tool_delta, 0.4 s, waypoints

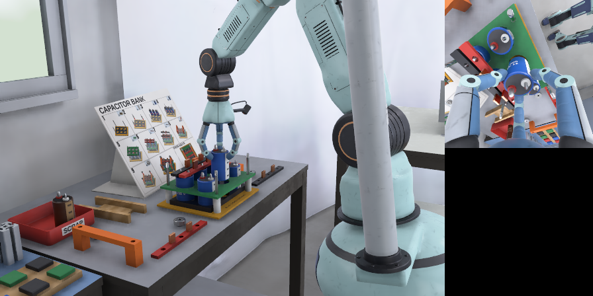R -16 350 1233, 0 100 -1, -2 -1 -100, 43, tips 0 -30 146, 26 15 146, -24 15 146. Base. Camera 493, -1 26 97, 100 2 0

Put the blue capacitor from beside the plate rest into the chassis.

R499500529501500500485t500521492i474484486m524487487
